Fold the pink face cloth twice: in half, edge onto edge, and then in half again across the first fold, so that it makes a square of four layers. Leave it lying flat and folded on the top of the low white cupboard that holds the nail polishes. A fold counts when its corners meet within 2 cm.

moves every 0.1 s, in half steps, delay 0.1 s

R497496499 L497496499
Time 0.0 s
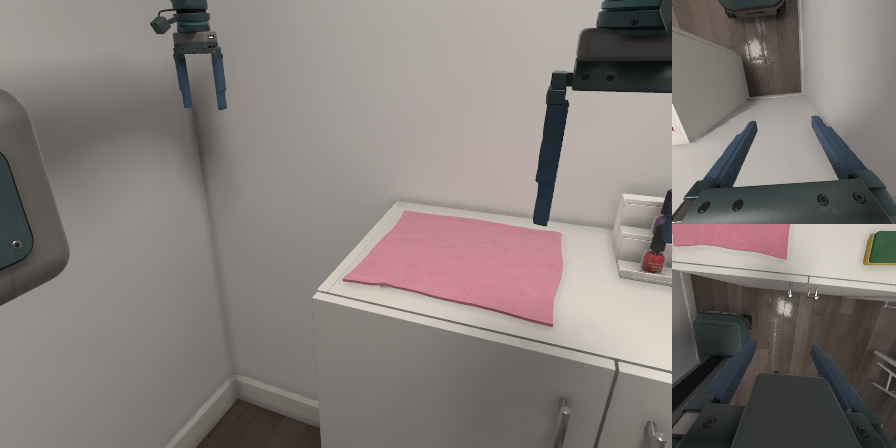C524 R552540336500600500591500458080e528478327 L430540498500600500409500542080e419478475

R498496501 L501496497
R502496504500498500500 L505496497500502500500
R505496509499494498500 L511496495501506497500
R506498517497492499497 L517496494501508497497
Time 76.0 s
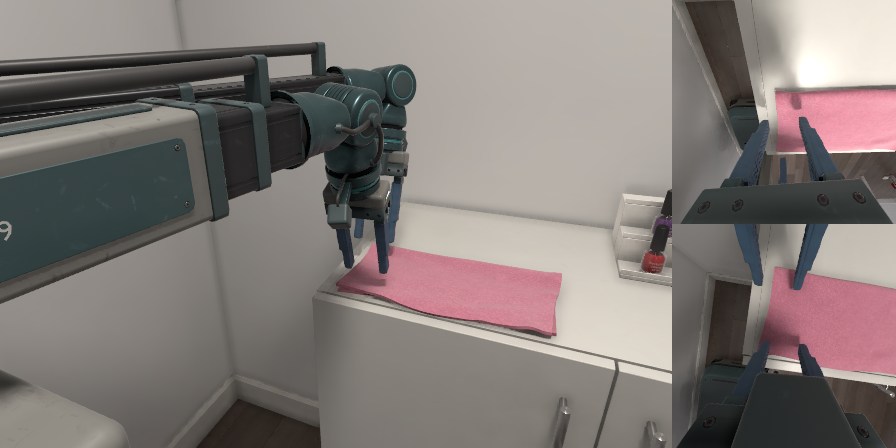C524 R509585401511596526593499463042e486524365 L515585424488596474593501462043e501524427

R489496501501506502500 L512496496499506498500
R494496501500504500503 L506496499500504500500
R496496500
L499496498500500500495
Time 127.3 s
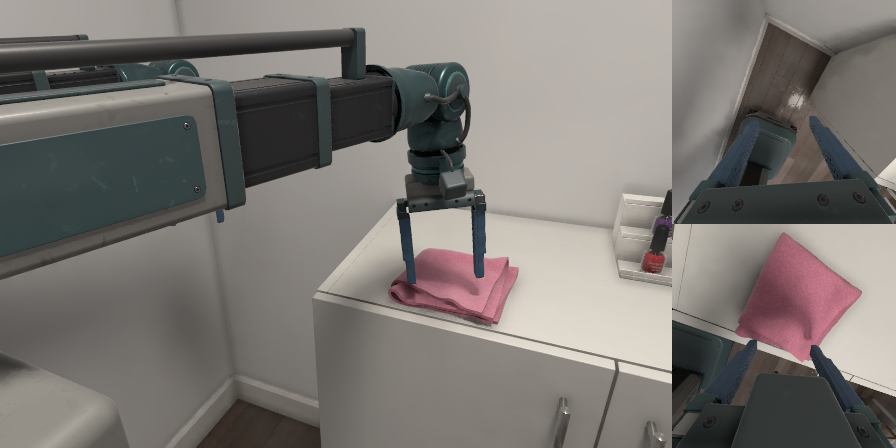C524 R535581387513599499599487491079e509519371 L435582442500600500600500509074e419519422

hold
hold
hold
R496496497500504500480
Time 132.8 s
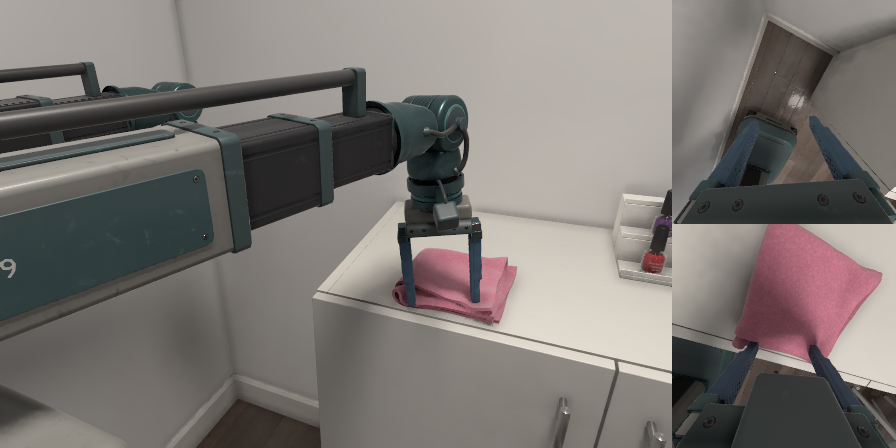C524 R535590386512599498598488485075e509527370 L435590442500600500600500509074e419527422

R499446498e497456499 L498446496e499456498
R499450498e500456500 L499452498e500456500
R497462499e500466500 L499462498e498466501
hold
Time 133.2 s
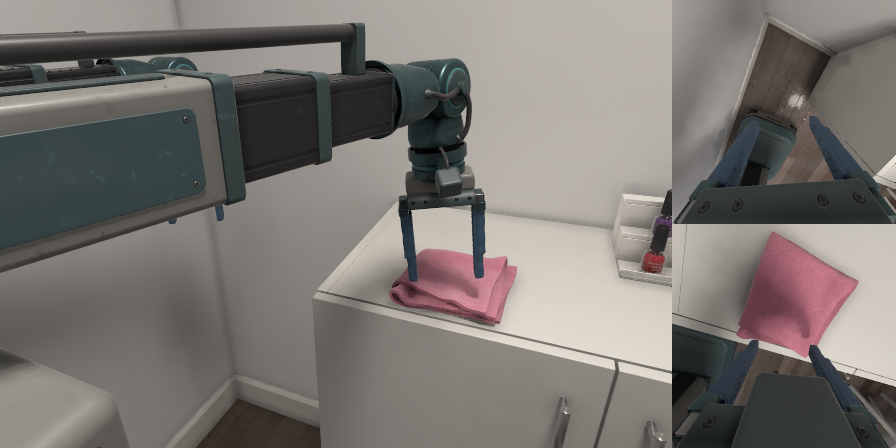C524 R535580386512599498598487485075e509517370 L435580442500600500600500509074e419517422

L497496499
hold
hold
R499496498
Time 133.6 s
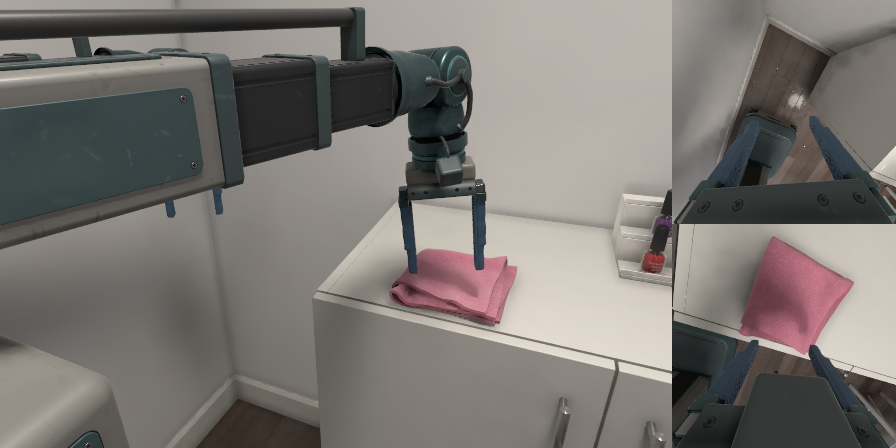C524 R535578386512599498598488485075e509515370 L435578442500600500600500509074e419515422

L499496498500500500496
R500496496 L504496498
R502496490500502500500 L507496496499502498491
R503498485501504502500 L511498495499504498500
R506498481502506504500 L519498493500504500494
R508498476502508504500 L527498491502506499500
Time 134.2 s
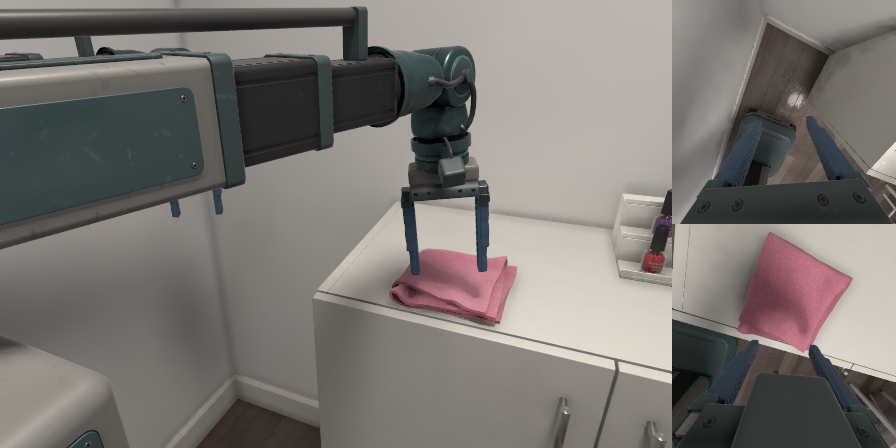C524 R536578385512599498598488483075e510515369 L436578442501600500600499507065e421515422

R510498472500510504500 L531498491501508497496
R510498468500510504500 L537498490499508498500
R514498466502510504500 L544498489499510498496
R513498464502512504500 L549496486498512496500
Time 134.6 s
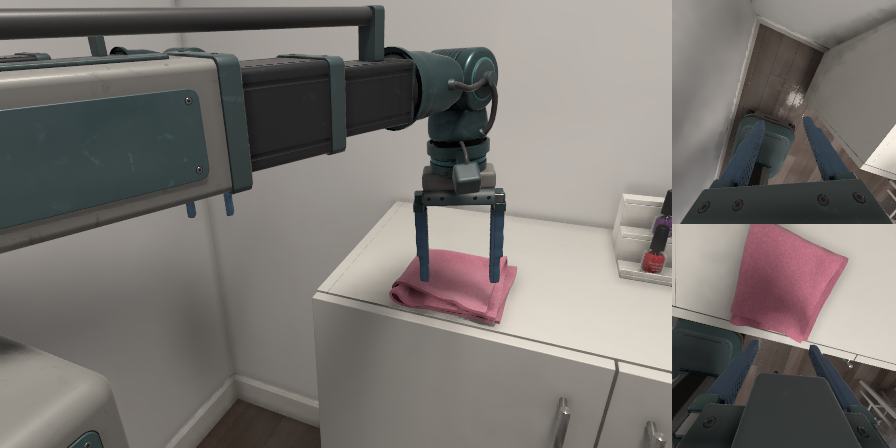C524 R538578379508600498597492476075e514515364 L444578440501600500600499502057e426515421

R513496464502512504500 L551496485498512496495
R513498464501512506500 L557496484499512498500
R513498464501512506500 L562498484498514496500
R513498469502510504500 L565496482500516496500
